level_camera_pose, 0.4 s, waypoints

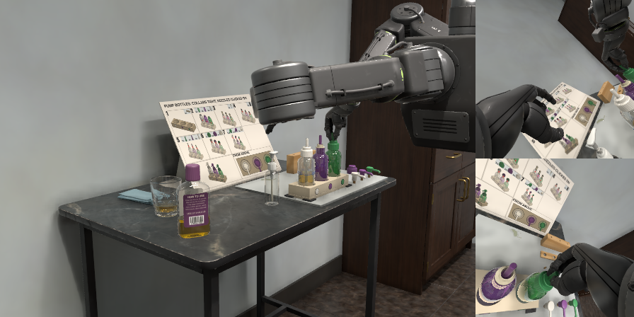R 285 241 1458, -1 100 1, -31 -1 95, 0, tips 9 39 100, 19 43 102, 5 50 105, -8 36 47, -19 35 42. L 82 174 1278, -7 77 64, 8 64 -76, 25, tips 6 -21 104, 17 -79 105, 5 -37 53, -9 -36 47, -18 -35 42. Base. Camera 397, 0 20 98, 100 1 0
R571560615499600501469499595000t500500500i500500500m500500500r500500500l500500500 L521543570493577564508564424025t500500500i500500500m500500500r500500500l500500500 B500500500

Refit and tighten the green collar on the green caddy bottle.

R571561615500600500469500595005t504492503i500506502m500498499r500499503l501499503 L520544570493577564508564424025r500501500
